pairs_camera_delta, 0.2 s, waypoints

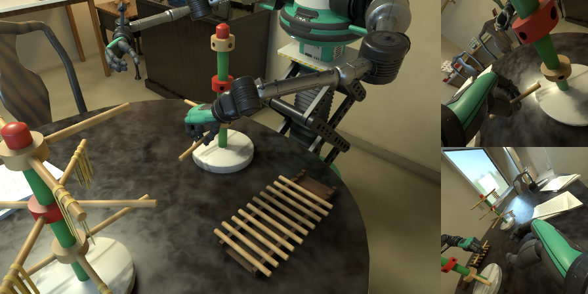R -285 -264 1006, 69 63 -37, -70 43 -57, 30, tips 15 24 124, 24 69 126, 6 69 125, -10 40 67, -21 39 59. L -46 -21 833, -12 72 68, 80 47 -36, 7, tips 15 -36 124, 23 -58 125, 6 -57 125, -10 -42 56, -22 -42 51. Base. Camera 627, 0 -79 -61

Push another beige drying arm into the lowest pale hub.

R: position x=+0 y=+0 z=+0 grip=-1 thumb thumb_x=+0 thumb_y=+0 thumb_z=+0 index index_x=+0 index_y=-1 index_z=+0 middle middle_x=+0 middle_y=+0 middle_z=+0 ring ring_x=+0 ring_y=+0 ring_z=+0 little little_x=+0 little_y=+1 little_z=+0 | L: position x=-20 y=-11 z=+15 rotation rx=-0.5 ry=+6.3 rz=+4.9 grip=-7 thumb thumb_x=+1 thumb_y=-11 thumb_z=-4 index index_x=-1 index_y=+5 index_z=-2 middle middle_x=+0 middle_y=+6 middle_z=-3 ring ring_x=+0 ring_y=+1 ring_z=+1 little little_x=+1 little_y=+1 little_z=+1 | base forward=+0 left=+0 turn_left=+0.0
